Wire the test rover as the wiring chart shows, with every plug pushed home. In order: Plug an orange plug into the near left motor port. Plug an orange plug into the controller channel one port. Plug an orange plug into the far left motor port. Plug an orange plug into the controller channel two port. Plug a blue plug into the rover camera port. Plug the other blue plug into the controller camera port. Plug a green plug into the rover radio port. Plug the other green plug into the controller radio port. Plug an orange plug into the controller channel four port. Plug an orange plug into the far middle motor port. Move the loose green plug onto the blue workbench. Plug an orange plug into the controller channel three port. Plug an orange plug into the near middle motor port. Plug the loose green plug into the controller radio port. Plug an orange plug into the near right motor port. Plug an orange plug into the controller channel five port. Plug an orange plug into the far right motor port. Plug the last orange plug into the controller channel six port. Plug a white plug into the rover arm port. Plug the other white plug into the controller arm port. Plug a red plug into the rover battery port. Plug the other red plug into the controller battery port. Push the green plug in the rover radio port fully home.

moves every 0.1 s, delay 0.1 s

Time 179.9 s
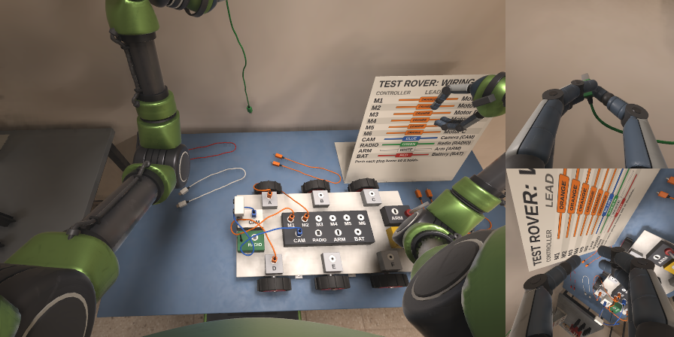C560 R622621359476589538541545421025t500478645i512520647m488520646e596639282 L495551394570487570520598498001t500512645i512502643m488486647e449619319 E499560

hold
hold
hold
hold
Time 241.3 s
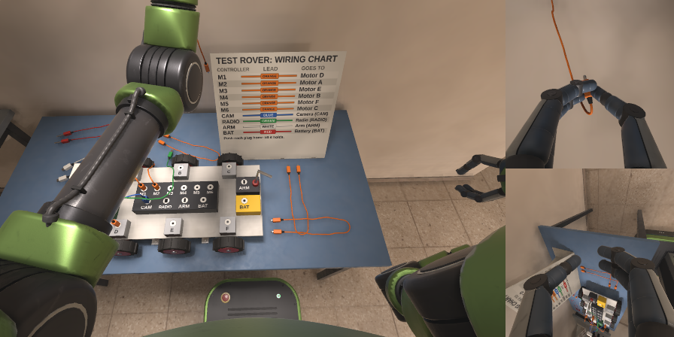C560 R636641321481589540507542410025t500478645i512520647m488520646e584651257 L443540424475566571404475490000t500510645i512501643m488487647e462576334 E499560

L498586493499502499500
L498585492498504499500
L497584490498506500500
L496582486498507500500
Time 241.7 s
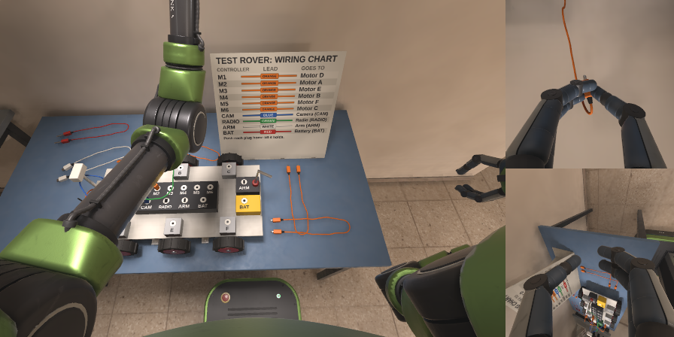C560 R636641321480589540507542410025t500478645i512520647m488520646e584651257 L442568423476566571404475491000t500510645i512501643m488487647e460600328 E499560

L494579477499507500500
L493572469500506499500
L494551472500505499500
L495527482
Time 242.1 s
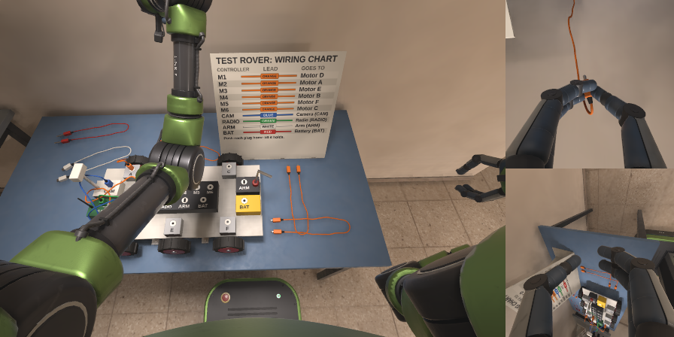C560 R636641321480589540507542410025t500478645i512520647m488520646e584651257 L441594418482567572403475499000t500510645i512501643m488487647e457621316 E499560

L497509492500501500500
hold
hold
hold
